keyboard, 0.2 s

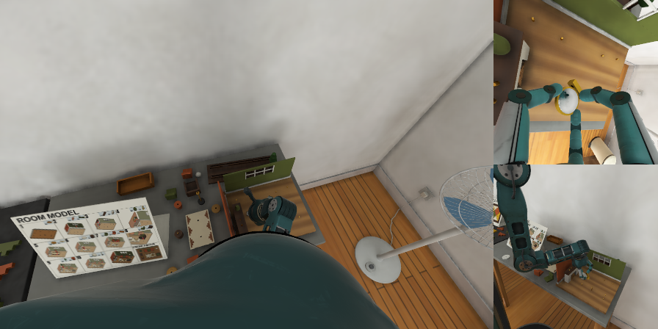R 77 802 308, 19 91 37, 97 -22 4, 38, tips 0 -33 152, 14 8 146, -29 16 152. Base. Camera 922, 0 83 55, 100 0 0

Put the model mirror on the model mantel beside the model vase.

> a13 r5 s6 k6 e6 j4 x15
